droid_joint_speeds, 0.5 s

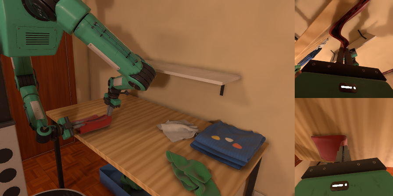R joints 44 28 -89 93 56 -61 68, 438 -39 98, -6 26 -96, -1 -97 -26, 3. L joints 4 10 -99 71 -82 -95 -109, 268 -15 76, 100 -1 -4, 3 67 74, 5. Torso joints 878. Base. Camera -230 -973 584, 70 64 -32, 69 -72 4

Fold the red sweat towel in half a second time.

[-0.12, 0.12, 0.03, -0.12, 0.12, 0.30, -0.29, 0.97, -0.02, -0.21, 0.01, -0.37, 0.02, 0.03, -0.38, 0.97, 0.000, 0.000, 0.000, 0.000]
